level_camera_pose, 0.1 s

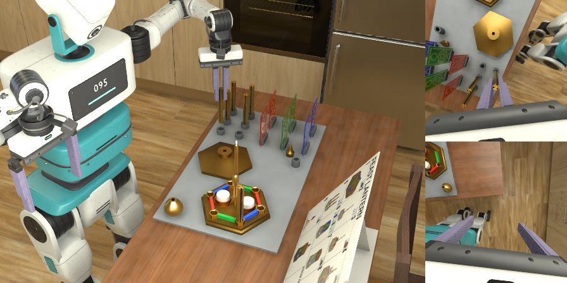R -360 829 917, 0 100 0, -57 0 -82, 128. L 17 960 1493, 0 100 0, -99 0 -15, 15. Base. Camera 1997, -1 61 79, 100 1 0
R410707479500600500443500418128 L504740623500600500401500485015 B500500500

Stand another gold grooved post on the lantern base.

L504734620500600500401500485000
